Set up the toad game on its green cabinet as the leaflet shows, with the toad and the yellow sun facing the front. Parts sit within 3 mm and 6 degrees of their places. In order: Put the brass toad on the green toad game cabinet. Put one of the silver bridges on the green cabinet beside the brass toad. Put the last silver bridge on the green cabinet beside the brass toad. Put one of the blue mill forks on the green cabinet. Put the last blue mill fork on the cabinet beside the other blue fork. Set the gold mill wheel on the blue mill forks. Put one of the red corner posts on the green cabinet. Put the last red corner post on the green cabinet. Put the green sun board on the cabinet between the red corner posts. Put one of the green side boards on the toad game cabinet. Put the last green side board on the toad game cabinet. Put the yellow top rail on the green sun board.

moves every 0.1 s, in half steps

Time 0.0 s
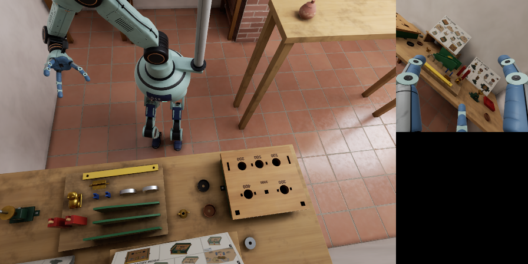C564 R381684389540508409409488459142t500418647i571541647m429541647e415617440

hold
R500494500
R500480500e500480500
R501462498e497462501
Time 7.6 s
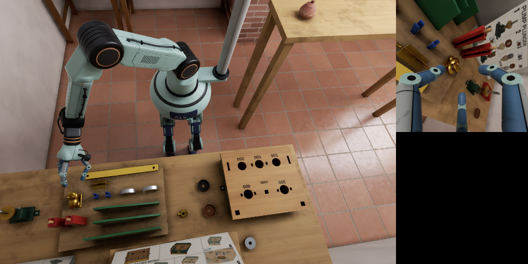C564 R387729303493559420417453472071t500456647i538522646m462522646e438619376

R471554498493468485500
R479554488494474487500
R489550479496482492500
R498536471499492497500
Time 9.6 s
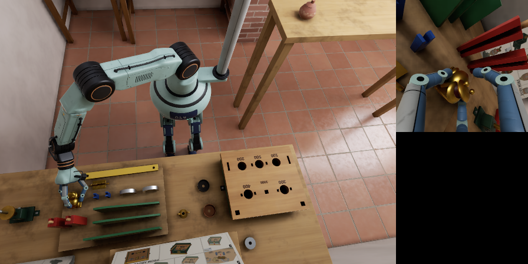C564 R385749284513556418419458458045t500471647i527516646m473516646e425649365

Rt500501500i496498500m504498500
Ri496497500m504498500
Ri496497500m499500500
Ri496497500m499500500
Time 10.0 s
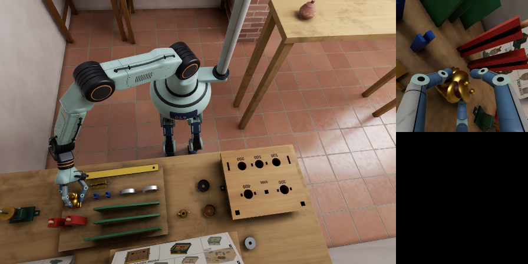C564 R385749284513556418419458459040t500471647i523513646m475515647e425649365

Ri496498500
Ri496498500
Ri496498500
Ri496498500
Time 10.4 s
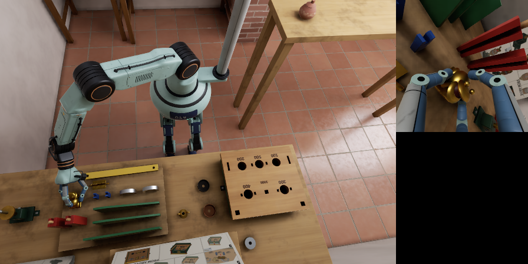C564 R385749284513556418419458458037t500471647i518511646m474515647e425649365

Ri496498500
Ri496498500
Ri496497500
Rt500505499i496497498m505497499
Rt500510497i490494495m511494496
Ri489494494m512493496
Rt500511496i487492493m513492495
Rt500512495i485491491m515491493
Rt500513494i484491490m516490492
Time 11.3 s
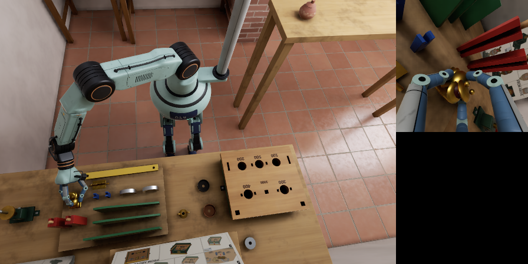C564 R385749284513556418419458458032t500474647i515509646m476514646e425649365

R500500500m516490493
Rt500513495
hold
R500498500
R500486500
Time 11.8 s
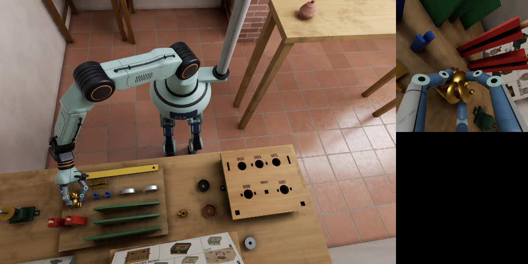C564 R385749284513556418419458459031t500474646i514508646m476514646e425649365

R500470500
R506454502t500515494i484490490m520490491
R515446506t500517493i482489489m522489489
R541440511498498499500t500519492i480488487m524488488
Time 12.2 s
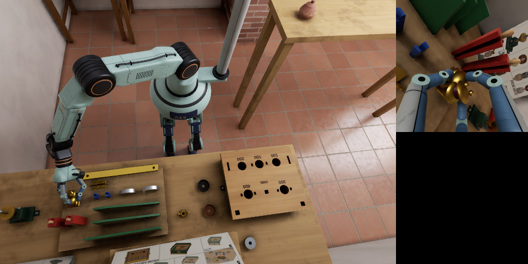C564 R387740285513556418419458459031t500473646i514508645m476513646e428641367

R567440516
R587444519
R595452520
R598460519500498500500
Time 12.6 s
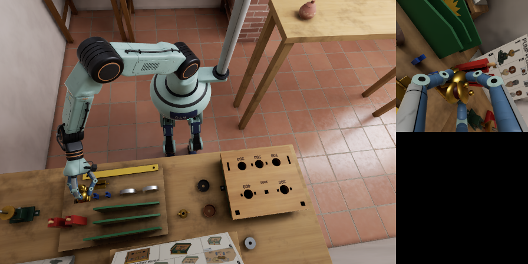C564 R404729289513555418419458459031t500474646i514508645m476514646e438625369

R600464518
R603470516
R603474515
R606478513
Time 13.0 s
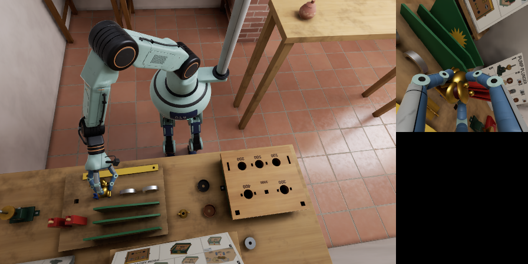C564 R425722292513555418419458459031t500474646i514508645m476514646e451613370

R607480510503500499500
R606484507
R607486503i480488488m525487487
R606488501503498499500
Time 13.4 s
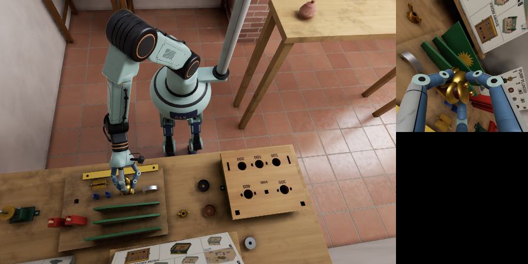C564 R449719294513556418419458459031t500474646i514508645m476514646e465605371

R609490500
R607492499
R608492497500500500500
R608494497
